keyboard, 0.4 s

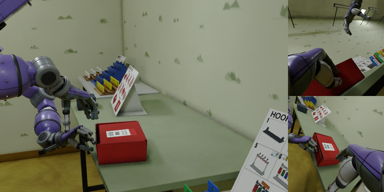R -215 303 1047, 8 99 12, 55 -14 83, 91, tips 15 -6 125, 21 99 126, 4 100 126, -13 100 122. L -215 458 1252, 84 41 -35, -37 91 16, 6, tips 16 -32 124, 16 -61 125, 7 -44 74, -10 -40 66. Base. Camera 1305, -1 21 98, 100 3 0

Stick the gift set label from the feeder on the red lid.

R> a8 r1 s11 i1 e3 l1 z5 index 0 4 -1 L> d18 r1 w4
